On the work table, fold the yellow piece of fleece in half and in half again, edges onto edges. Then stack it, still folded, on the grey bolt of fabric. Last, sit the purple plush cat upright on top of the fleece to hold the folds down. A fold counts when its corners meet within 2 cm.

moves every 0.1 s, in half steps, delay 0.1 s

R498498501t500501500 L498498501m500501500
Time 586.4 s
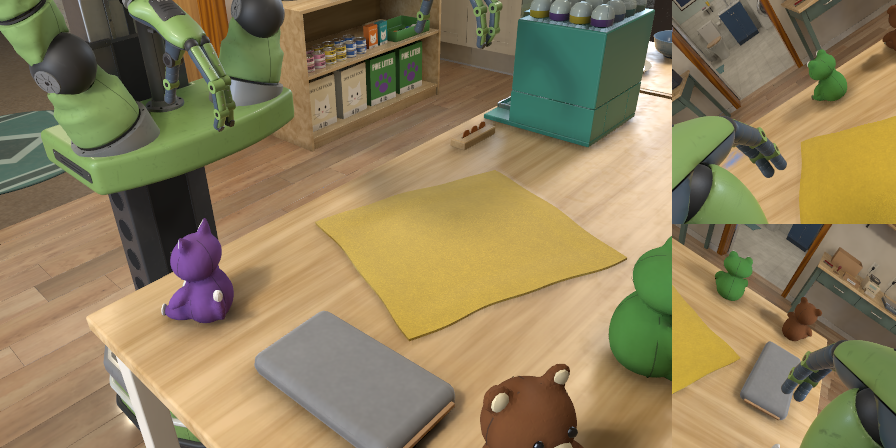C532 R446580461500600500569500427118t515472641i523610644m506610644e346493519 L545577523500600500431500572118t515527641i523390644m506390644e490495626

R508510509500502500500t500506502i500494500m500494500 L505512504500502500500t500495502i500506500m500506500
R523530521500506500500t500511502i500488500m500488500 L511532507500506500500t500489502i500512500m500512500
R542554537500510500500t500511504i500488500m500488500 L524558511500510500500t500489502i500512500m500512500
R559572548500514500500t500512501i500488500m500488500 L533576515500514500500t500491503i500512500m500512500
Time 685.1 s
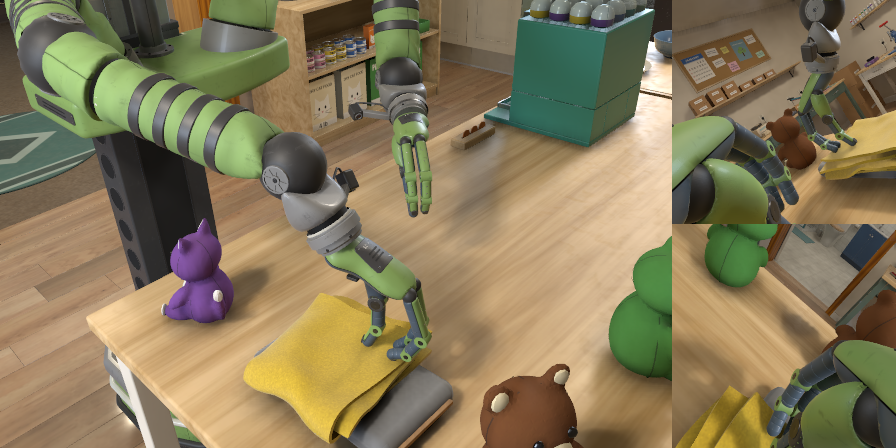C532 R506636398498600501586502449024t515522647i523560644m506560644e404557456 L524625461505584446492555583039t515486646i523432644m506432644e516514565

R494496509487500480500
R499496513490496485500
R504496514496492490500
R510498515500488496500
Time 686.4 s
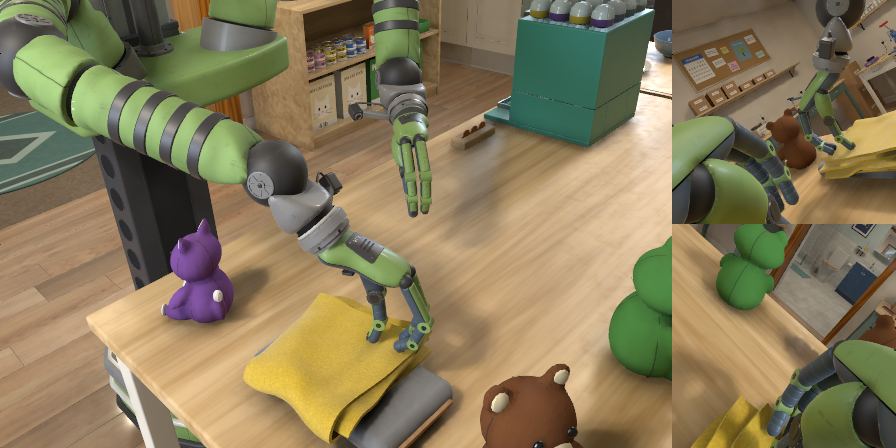C532 R508637401509599496589490456025t515521647i523561644m506560644e397556453 L524625461506584446492555583039t515486646i523432644m506432644e516514565

R506500510
R508498514
R507498512t501501500
R505498508
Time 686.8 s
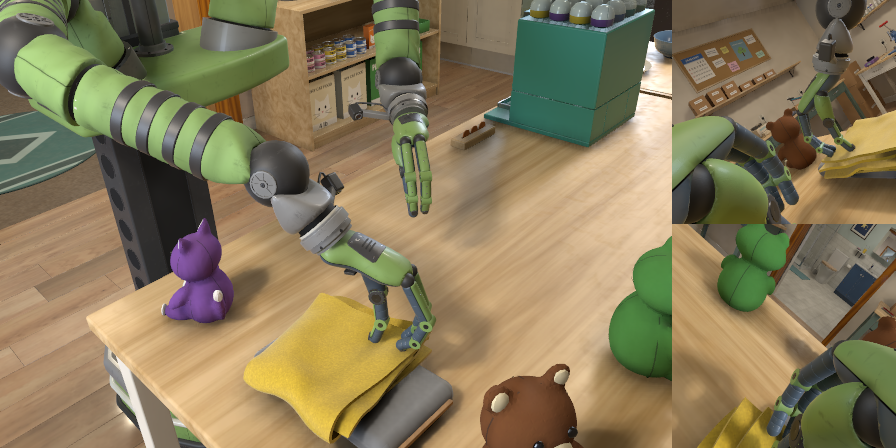C532 R509637402509599495589490456025t514521646i523561644m506560644e398556453 L524625461506584446492555583039t515486646i523432644m506432644e516514565

hold
Rt502501500
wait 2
R500480504495488503500t501494500i500505500m500505500
R504464507489474509500t501486500i500511500m500511500
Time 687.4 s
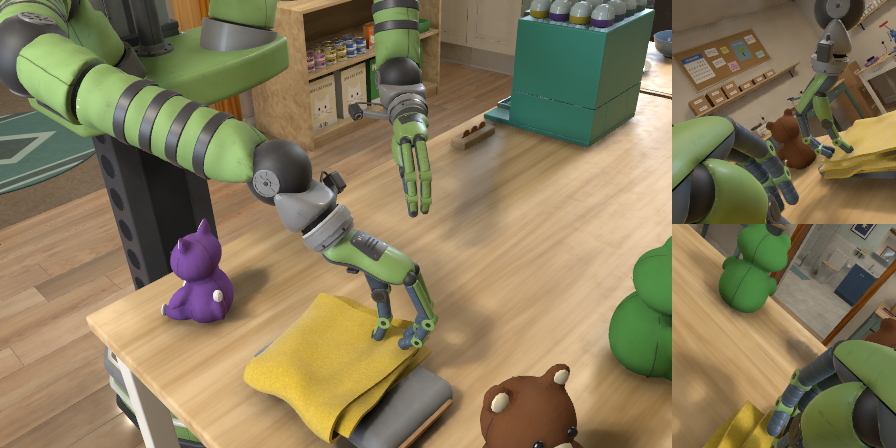C532 R510637402509599495589490456024t515522647i523561644m506561644e398556453 L524625461506584446492555583039t515486646i523432644m506432644e516514565

R507460507482460513500t501480499i500514500m500514500
R510470508477452517500t499487499
R510482508477446519500t499496499
R510488508475444520500
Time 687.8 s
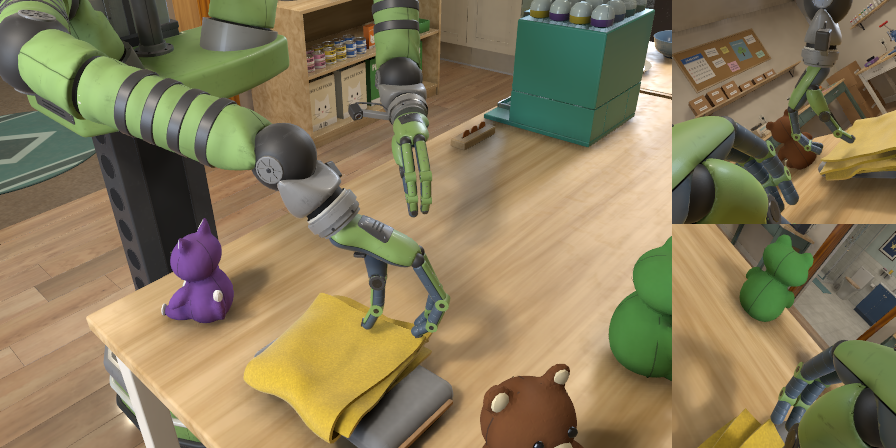C532 R511632403504599487597493477056t516504646i523575644m506575644e400556454 L524625461506584446492555583039t515486646i523432644m506432644e516514565

R510494508475442520500
R511498510473442521500
R511500510473442521500
R508504509475444520500e542524521
